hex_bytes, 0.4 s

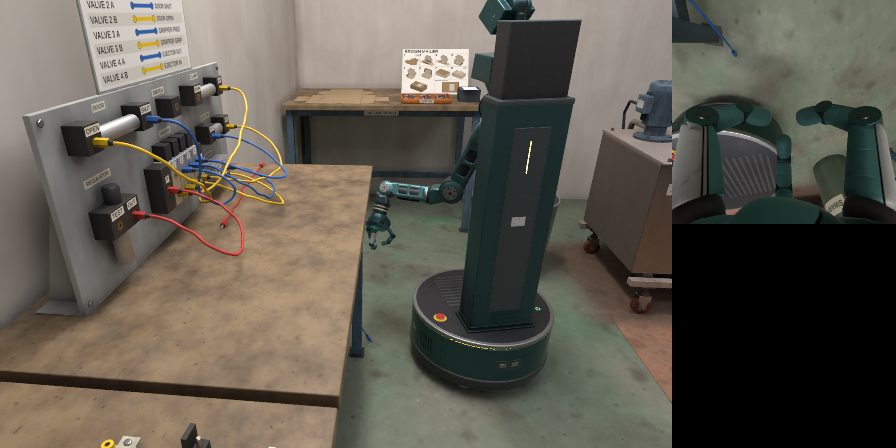R 160 892 1730, 0 99 14, 46 -12 88, 32, tips 0 -25 136, 21 12 137, -21 12 137. Base. Camera 1290, -1 42 91, 100 2 0

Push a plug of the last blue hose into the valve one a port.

7B777F7F481F665B1BC8A800800800800800800800800800800800800
